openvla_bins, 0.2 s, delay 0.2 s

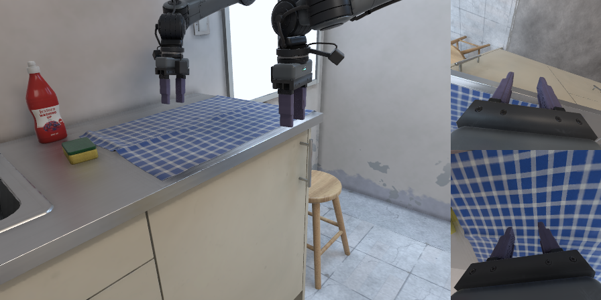R -160 -156 971, -3 97 25, 61 -18 77, 50. L 152 -73 714, 7 92 38, -59 34 -73, 50. Base. Camera 1203, -7 -92 -38

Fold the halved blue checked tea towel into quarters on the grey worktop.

118 122 159 134 137 125 134 113 124 156 129 135 132 135 128 128 128
